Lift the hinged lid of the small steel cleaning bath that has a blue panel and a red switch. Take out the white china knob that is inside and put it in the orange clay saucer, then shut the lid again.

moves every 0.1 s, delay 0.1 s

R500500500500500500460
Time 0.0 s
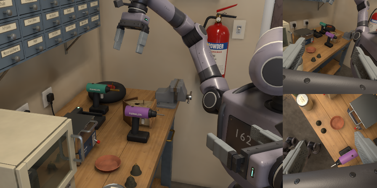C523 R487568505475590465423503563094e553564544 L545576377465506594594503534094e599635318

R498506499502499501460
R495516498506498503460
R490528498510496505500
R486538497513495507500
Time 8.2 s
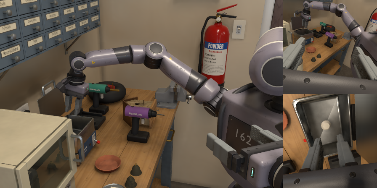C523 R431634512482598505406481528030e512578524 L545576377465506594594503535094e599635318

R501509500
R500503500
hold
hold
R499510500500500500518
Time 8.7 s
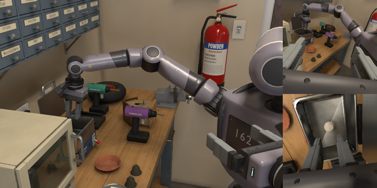C523 R431637512486599504405486528030e510580522 L545576377465506594594503535094e599635318

R497522500
R496535501
R495541501
R495540501
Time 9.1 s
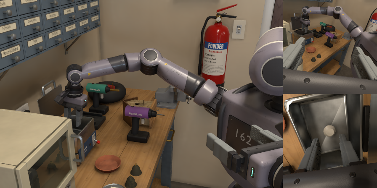C523 R430648512487599504405486528048e508583522 L545576377465506594594503535094e599635318

R495535501
R496525501
R498518501
R499509501
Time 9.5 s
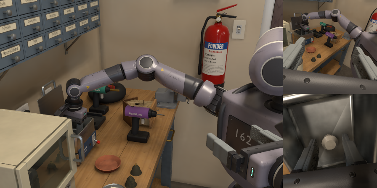C523 R428660513487599504405486528048e505589520 L545576377465506594594503535094e599635318

hold
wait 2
R500500500500500500477
hold
hold
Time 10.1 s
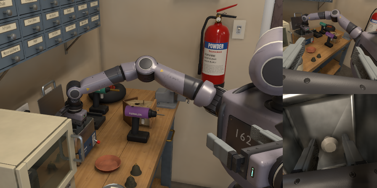C523 R428662513486599504405486528048e505590520 L545576377465506594594503535094e599635318

hold
hold
hold
R501494499
R502483499
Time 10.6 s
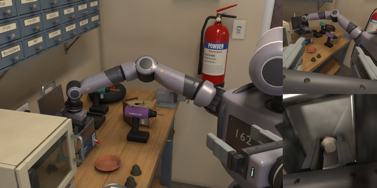C523 R428662513486599504405486528030e505590520 L545576377465506594594503534094e599635318

R504469499
R506457498
R511453495e512481508
R519455489
